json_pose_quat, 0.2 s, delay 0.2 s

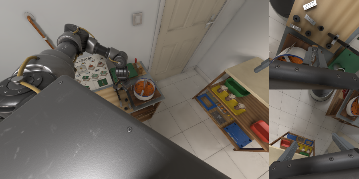R 576 -289 537, 0 0 -100, 0 100 0, 110. L 411 320 142, 0 0 -100, 29 96 0, 15. Base. Head 32 59. Camera 106 37 814, 43 27 -86, 53 -85 0
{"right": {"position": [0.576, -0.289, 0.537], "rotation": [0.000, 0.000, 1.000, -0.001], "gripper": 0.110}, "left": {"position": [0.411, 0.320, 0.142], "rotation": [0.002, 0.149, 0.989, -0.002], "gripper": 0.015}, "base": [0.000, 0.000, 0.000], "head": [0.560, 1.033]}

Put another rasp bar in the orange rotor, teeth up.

{"right": {"position": [0.577, -0.290, 0.537], "rotation": [0.000, 0.000, 1.000, 0.000]}, "left": {"position": [0.468, 0.254, 0.151], "rotation": [-0.001, 0.279, 0.960, -0.001], "gripper": 0.008}, "head": [0.558, 1.033]}
